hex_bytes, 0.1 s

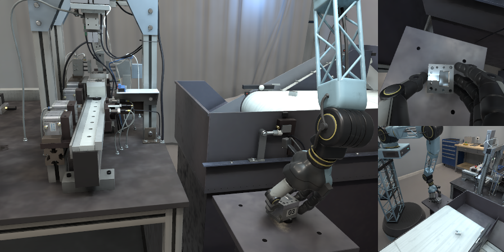R 273 438 702, -19 90 40, 90 0 44, 59, tips 0 -43 176, 30 39 178, 0 39 178, -30 39 178. Camera 484, 1 32 95, 100 -4 0

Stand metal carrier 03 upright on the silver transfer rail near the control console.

800800800800800800C258007CF801800841801800841801800841801
